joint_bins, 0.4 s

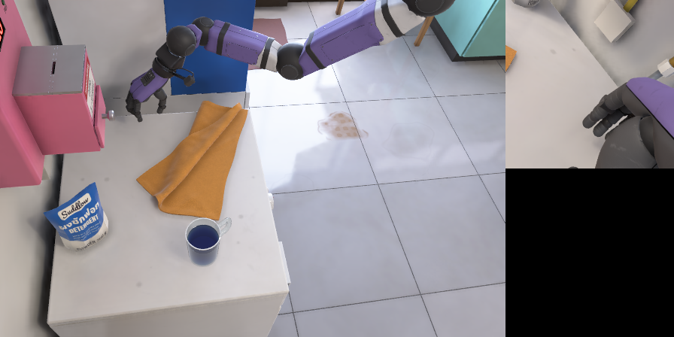R joints 23 36 68 -62 -61 20, 619 -89 71, 0 0 -100, 93 38 0, 45, tips 15 17 122, 21 78 123, 4 78 123, -13 78 120, -27 80 107. Torso joints 333. Base. Camera 523 768 1009, -15 -56 -81, -99 13 9

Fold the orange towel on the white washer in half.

123 141 104 139 131 111 124 128 128 128 128 128 128 128 128 128 128 128 128 128 128 128 128 128 128 128
